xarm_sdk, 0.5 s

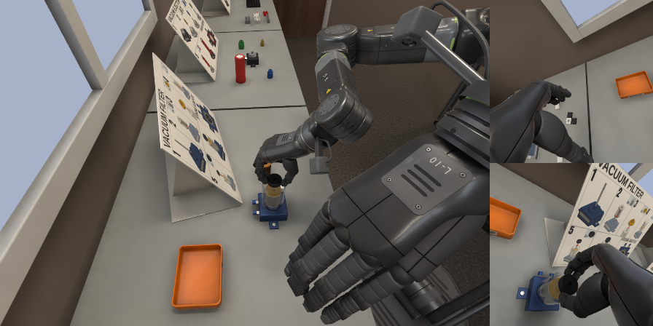R 510 -272 982, 1 0 -100, 71 -71 0, 27, tips 16 25 124, 23 67 125, 6 66 125, -10 43 56, -22 41 51. L 583 -15 1200, 0 0 -100, -100 0 0, 96, tips 15 12 123, 21 -106 124, 4 -106 125, -13 -107 122, -28 -104 102. Camera 716 47 1457, -26 -62 -74, -91 42 -3
right.set_servo_cartesian([509.6, -271.9, 981.9, 179.8, -0.3, 45.1])
right.set_gripper_position(236)
right.move_thumb(15.5, 24.8, 124.0)
right.move_index(23.3, 66.9, 125.3)
right.move_middle(5.8, 66.1, 125.4)
right.move_ring(-10.0, 43.0, 55.9)
right.move_little(-21.9, 41.5, 50.8)
left.set_servo_cartesian([583.1, -15.4, 1200.4, -179.9, 0.1, -90.0])
left.set_gripper_position(850)
left.move_thumb(15.0, 12.0, 123.1)
left.move_index(21.1, -105.6, 124.2)
left.move_middle(4.0, -106.2, 125.3)
left.move_ring(-12.6, -106.9, 121.5)
left.move_little(-28.1, -104.4, 102.2)

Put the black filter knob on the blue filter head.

right.set_servo_cartesian([508.9, -270.3, 980.4, 180.0, -0.2, 45.2])
right.set_gripper_position(366)
right.move_thumb(15.4, 16.6, 124.0)
right.move_index(23.5, 77.3, 125.4)
right.move_middle(6.0, 77.2, 125.5)
right.move_ring(-10.0, 41.0, 58.9)
right.move_little(-21.9, 40.5, 53.8)
left.set_servo_cartesian([583.3, -15.2, 1200.4, -179.9, 0.1, -90.0])
